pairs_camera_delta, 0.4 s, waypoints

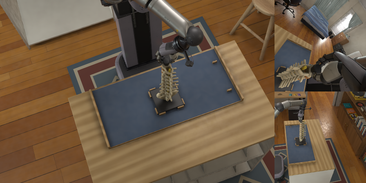R 118 -122 1499, 8 43 90, -98 -13 14, 25, tips 12 21 105, 20 58 105, 5 58 106, -9 36 47. Base. Camera 2475, -7 -43 -90

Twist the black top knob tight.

position x=-2 y=-3 z=-4 rotation rx=-3.1 ry=-18.4 rz=-38.9 grip=+7 thumb thumb_x=+0 thumb_y=-3 thumb_z=+0 index index_x=+0 index_y=+3 index_z=+0 middle middle_x=+0 middle_y=+5 middle_z=+0 ring ring_x=+0 ring_y=+0 ring_z=+0
